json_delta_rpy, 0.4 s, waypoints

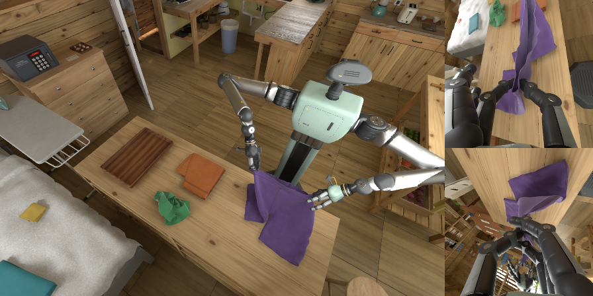R 455 -202 302, 37 46 -80, -91 0 -42, 0, tips 0 0 142, 23 -6 142, 0 14 151, -23 -8 141. L 453 135 303, 32 -67 -67, -89 2 -45, 0, tips 0 8 146, 23 -78 145, 0 -9 148, -23 -78 145. Base. Camera 1091 -59 1312, -53 -29 -80, -51 86 2

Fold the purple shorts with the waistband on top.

{"right": {"position": {"x": 38.2, "y": -5.8, "z": 50.0}, "rotation": {"roll": 1.1, "pitch": -5.3, "yaw": 0.6}, "thumb": {"thumb_x": 0.0, "thumb_y": 13.6, "thumb_z": -8.5}, "index": {"index_x": 0.0, "index_y": -0.1, "index_z": 0.0}, "middle": {"middle_x": 0.0, "middle_y": -24.7, "middle_z": -10.5}, "ring": {"ring_x": 0.0, "ring_y": -0.9, "ring_z": -0.6}}, "left": {"position": {"x": 45.7, "y": -0.4, "z": 59.9}, "rotation": {"roll": 1.2, "pitch": -3.9, "yaw": 2.2}, "thumb": {"thumb_x": 0.0, "thumb_y": -23.7, "thumb_z": -13.6}, "index": {"index_x": 0.0, "index_y": -0.7, "index_z": 0.0}, "middle": {"middle_x": 0.0, "middle_y": 37.2, "middle_z": -23.6}, "ring": {"ring_x": 0.0, "ring_y": -0.1, "ring_z": -0.1}}}
